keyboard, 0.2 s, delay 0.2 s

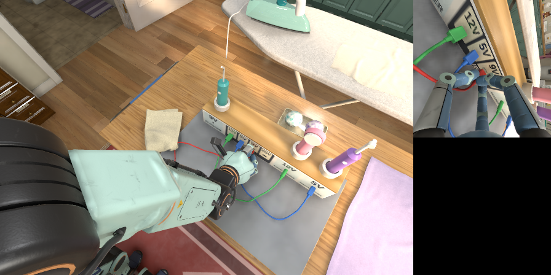R 113 596 245, 48 60 64, 87 -44 -25, 7, tips 0 -15 145, -3 -2 135, -13 8 145. Base. Camera 661, -3 89 45, 100 3 0

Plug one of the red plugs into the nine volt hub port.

> d1 w1 x7
